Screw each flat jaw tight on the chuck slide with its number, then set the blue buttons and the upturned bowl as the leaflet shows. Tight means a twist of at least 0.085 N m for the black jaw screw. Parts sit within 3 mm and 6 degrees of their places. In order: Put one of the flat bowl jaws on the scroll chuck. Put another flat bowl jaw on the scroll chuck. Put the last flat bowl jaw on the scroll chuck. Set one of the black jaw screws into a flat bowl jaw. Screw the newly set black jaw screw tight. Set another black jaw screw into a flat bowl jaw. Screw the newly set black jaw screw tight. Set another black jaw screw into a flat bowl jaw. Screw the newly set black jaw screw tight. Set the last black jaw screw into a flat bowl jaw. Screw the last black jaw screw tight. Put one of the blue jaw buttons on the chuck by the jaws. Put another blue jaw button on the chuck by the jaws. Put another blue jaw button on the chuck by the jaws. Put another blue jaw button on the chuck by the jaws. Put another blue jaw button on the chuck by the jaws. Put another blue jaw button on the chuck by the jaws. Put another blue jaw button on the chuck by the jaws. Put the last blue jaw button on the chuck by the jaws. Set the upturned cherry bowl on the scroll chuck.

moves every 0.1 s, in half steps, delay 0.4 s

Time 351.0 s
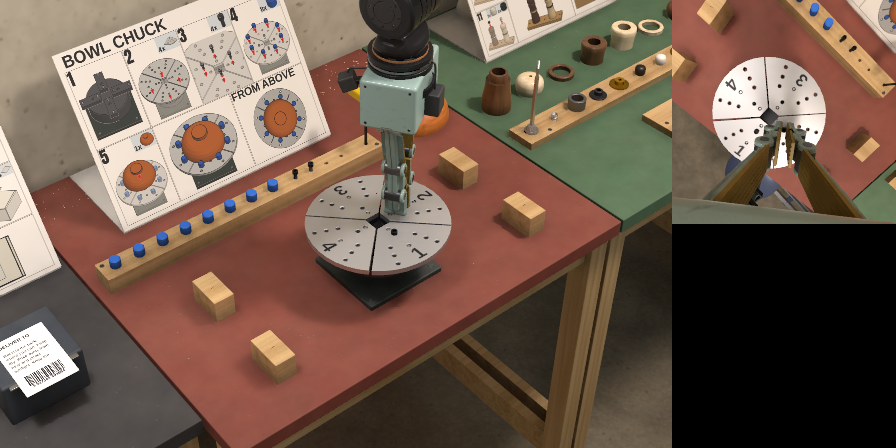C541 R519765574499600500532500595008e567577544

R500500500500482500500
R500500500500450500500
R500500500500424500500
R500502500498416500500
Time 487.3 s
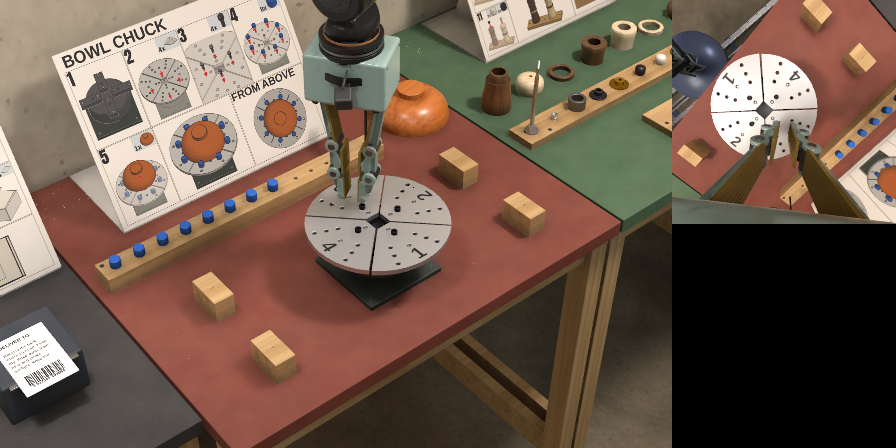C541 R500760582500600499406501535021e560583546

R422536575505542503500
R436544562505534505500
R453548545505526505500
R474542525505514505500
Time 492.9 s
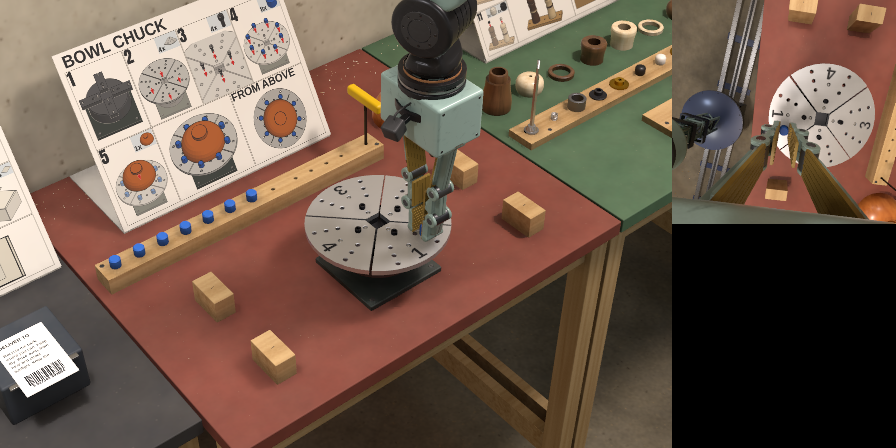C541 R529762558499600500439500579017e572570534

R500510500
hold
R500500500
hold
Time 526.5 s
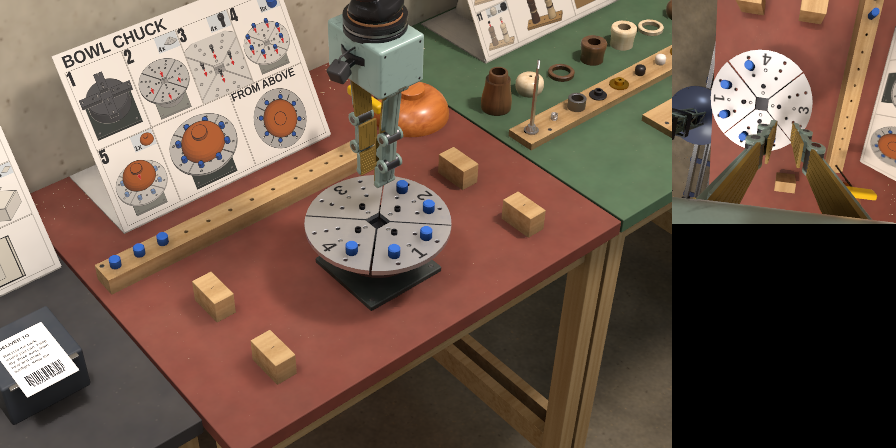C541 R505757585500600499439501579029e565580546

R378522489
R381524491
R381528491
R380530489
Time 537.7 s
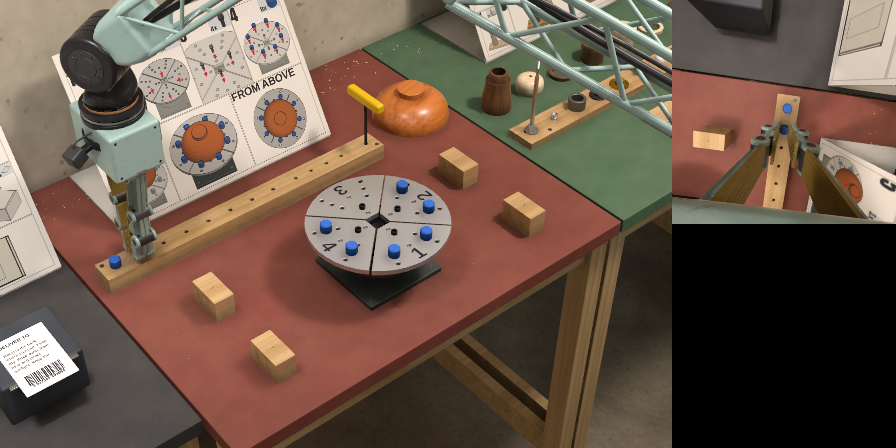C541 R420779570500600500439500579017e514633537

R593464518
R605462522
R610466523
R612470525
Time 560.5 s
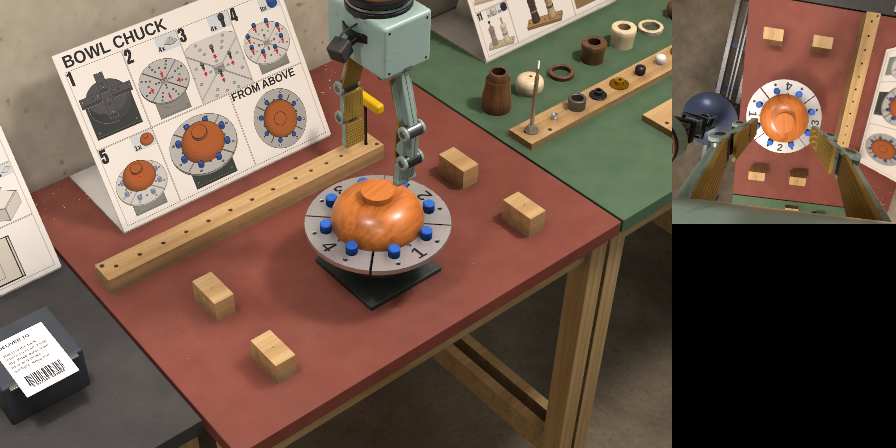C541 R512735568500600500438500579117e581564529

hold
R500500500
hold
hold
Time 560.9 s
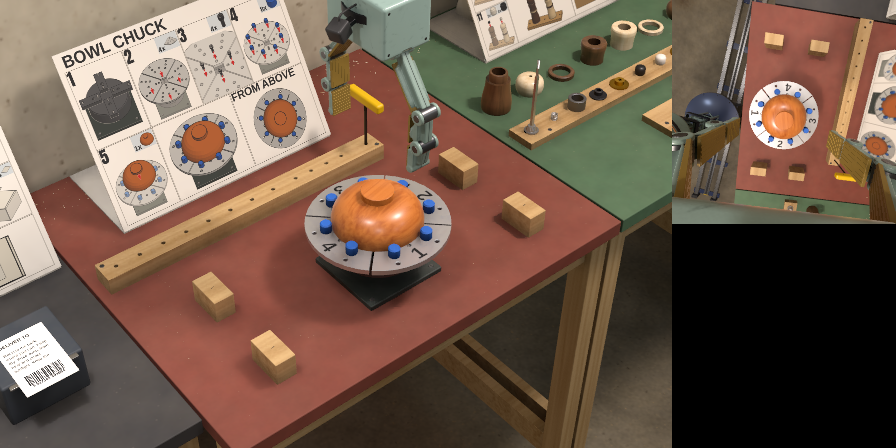C541 R511731568499600499438500579160e583562528

hold
hold
hold
hold
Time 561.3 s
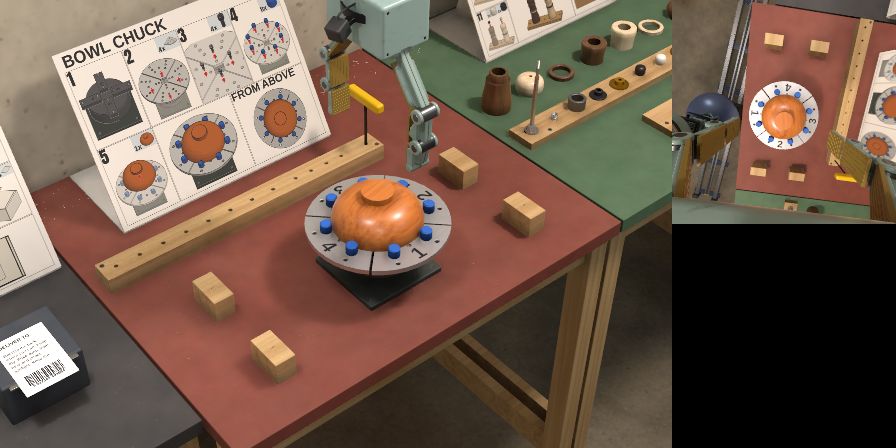C541 R511731568500600499438500579160e583562528

hold
hold
hold
hold
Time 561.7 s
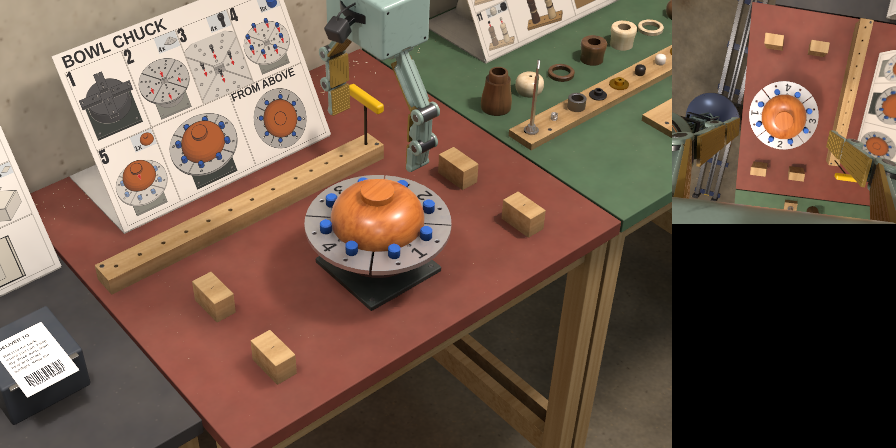C541 R511731568500600499438500579160e583562528

done
